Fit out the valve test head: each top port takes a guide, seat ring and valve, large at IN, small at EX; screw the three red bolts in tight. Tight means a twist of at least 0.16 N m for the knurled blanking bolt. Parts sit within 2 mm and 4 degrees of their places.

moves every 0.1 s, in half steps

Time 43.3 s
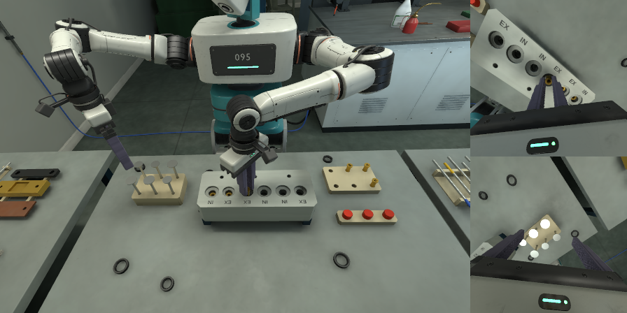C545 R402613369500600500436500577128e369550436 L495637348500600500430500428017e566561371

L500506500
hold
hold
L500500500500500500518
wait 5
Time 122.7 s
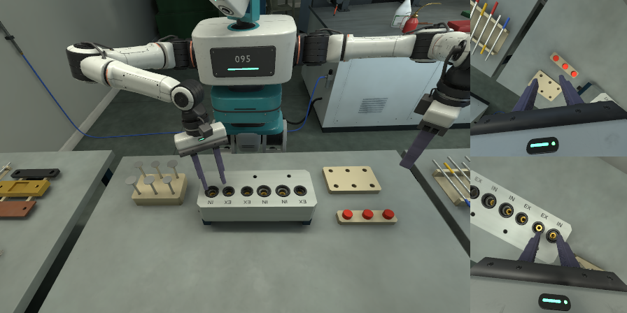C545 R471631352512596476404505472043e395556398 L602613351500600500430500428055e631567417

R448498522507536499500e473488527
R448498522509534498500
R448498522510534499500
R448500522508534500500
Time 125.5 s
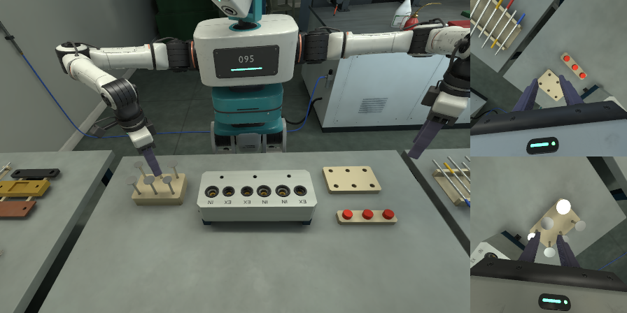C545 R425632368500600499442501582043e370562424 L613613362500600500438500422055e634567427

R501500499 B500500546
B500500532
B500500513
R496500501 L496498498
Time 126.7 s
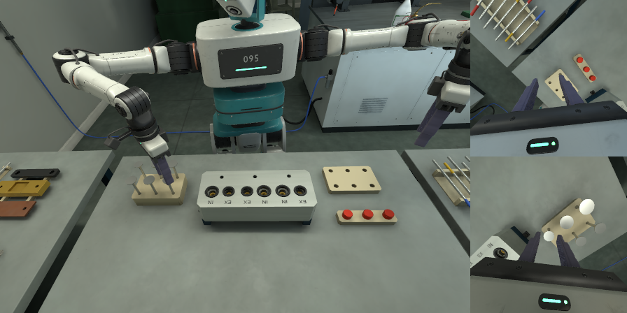C545 R432635363500600499436500577043e374563411 L620613370500600500444500417055e637567440

R499526501
hold
R500504500
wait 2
R500500500500500500460
R500500500500500500460
R500500500500500500460
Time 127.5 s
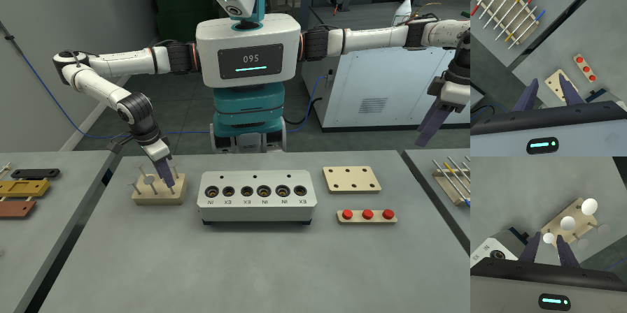C545 R432638363500600499436501577043e374564411 L620613370500600500444500417055e637567440

hold
hold
R500500500500500500490
R500496500500500500490
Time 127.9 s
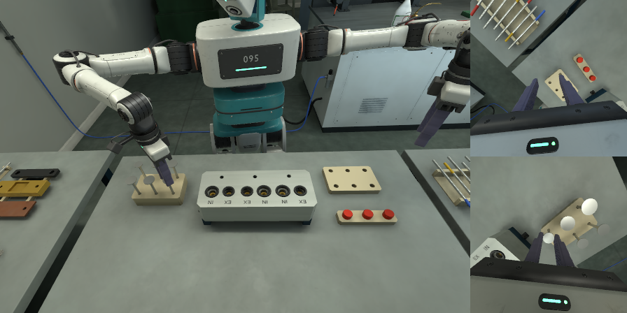C545 R432638363500600499436501577028e374564411 L620613370500600500444500417055e637567440

R500478500500500500490
R500454500
R500426500
R506406500
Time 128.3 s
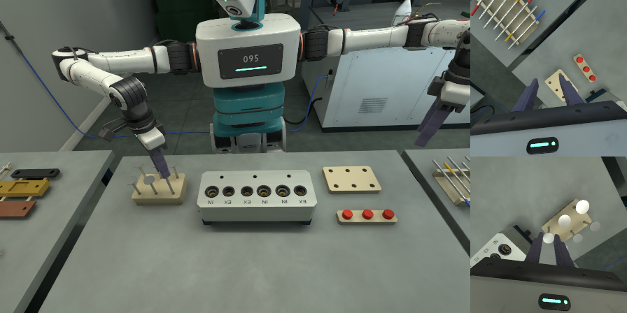C545 R432626363500600499436501577028e374562412 L620613370500600500444500417055e637567440

R524404497e521456484
R547412493e536444468
R573434489
R591458485
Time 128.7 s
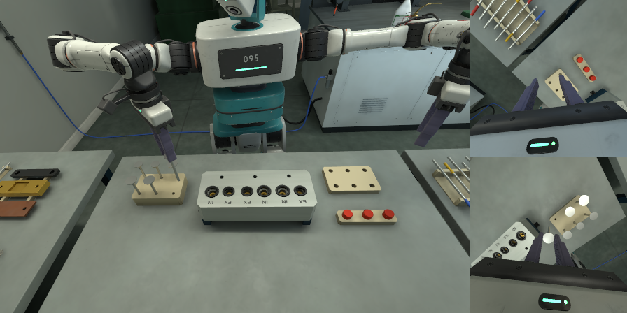C545 R444609361500600500436500577028e381552405 L620613370500600500444500417055e637567440

R602474482
R604482482
R606490483e579466448
R606496483e583470452
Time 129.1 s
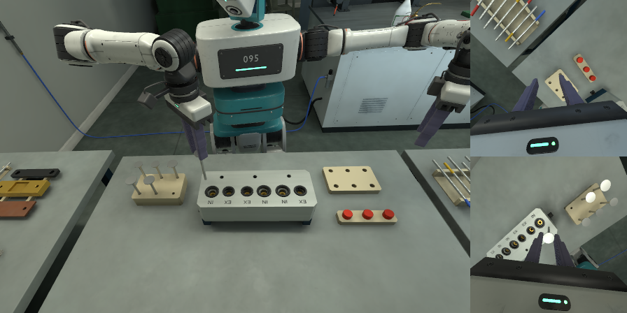C545 R467605357499600500436500577028e398543392 L620613370500600500444500417055e637567440

R606498483e586480455
R607498482e590486460
R606498481e594490464
R604498482e595492471
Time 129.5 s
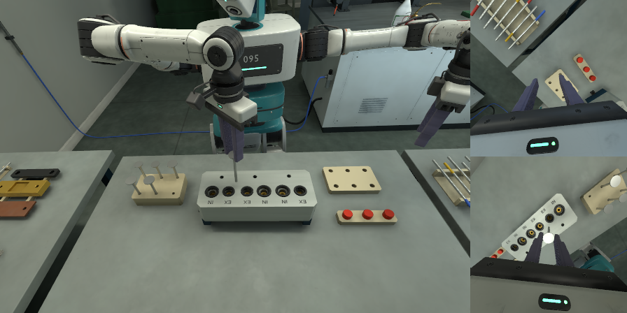C545 R491605354500600500436500577028e419540383 L620613370500600500444500417055e637567440

R604500482
R604500482
R604498482
R604498482
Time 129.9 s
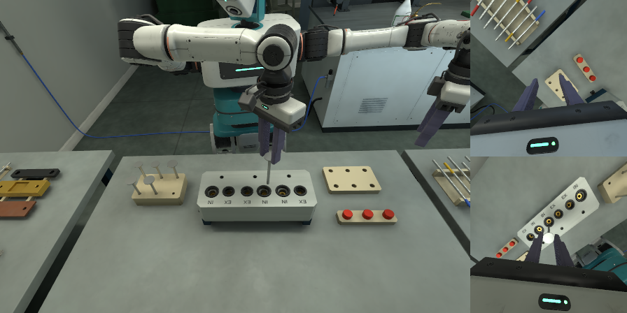C545 R511605351500600500436499577028e442540379 L620613370500600500444500417055e637567440

R604500482
R599502482
R573510486
R544518490
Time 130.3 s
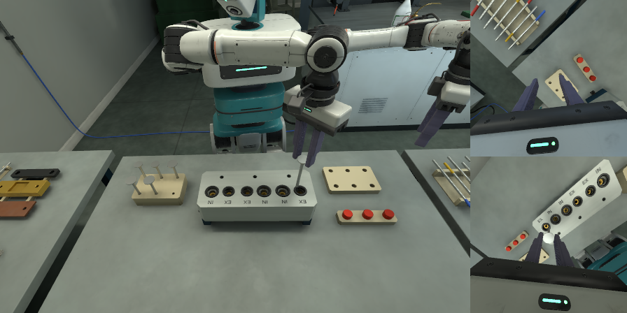C545 R533607347500600500436500577028e465545380 L620613370500600500444500417055e637567440

R517514493
hold
hold
hold
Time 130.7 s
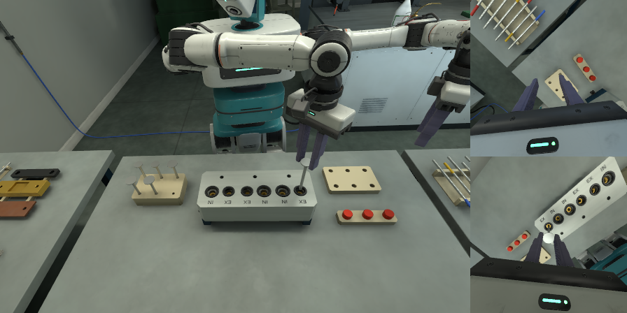C545 R534608347500600499436501577028e467547381 L620613370500600500444500417055e637567440

R500518500
R500534500
R500536500
R500528500
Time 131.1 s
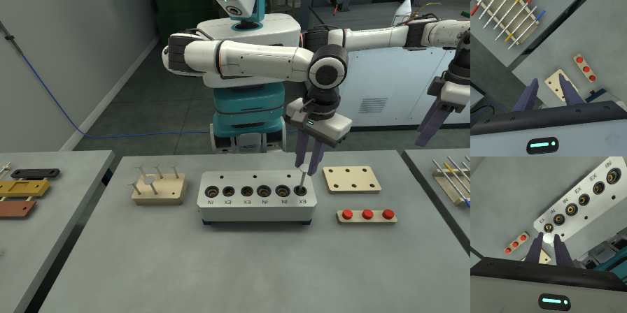C545 R534614347500600500436501577028e466549379 L620613370500600500444500417055e637567440

R500534500e499508496
R500542500
R500550500
R500556500
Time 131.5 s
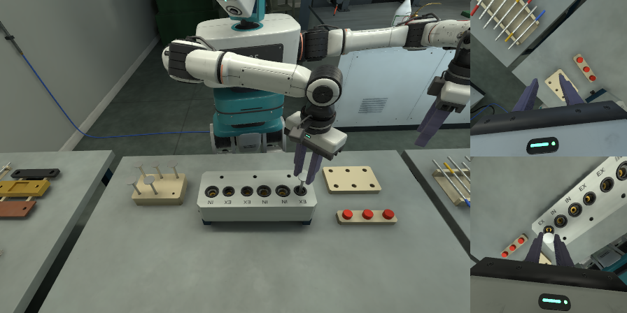C545 R534624347500600499436501577028e466552378 L620613370500600500444500417055e637567440

R499560499
R499556499
R500544500
R500530500
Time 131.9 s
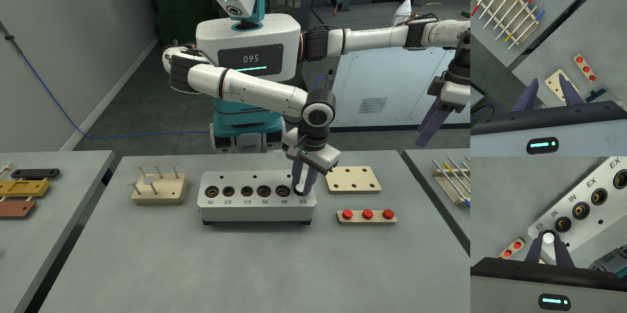C545 R534635347500600500436500577028e465558376 L620613370500600500444500417055e637567440

R500514500
hold
hold
R500500500500500500521
hold
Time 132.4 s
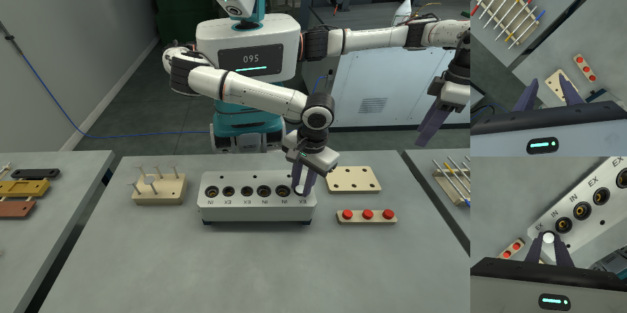C545 R534636347500600499436501577028e465559376 L620613370500600500444500417055e637567440

hold
hold
R500496500
R496480501
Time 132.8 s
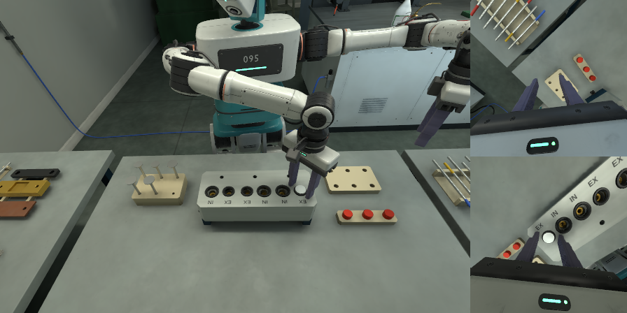C545 R534636347500600499436500577049e465558376 L620613370500600500444500417055e637567440

R486466505
R454472517
R420486528
R405494531e397466496
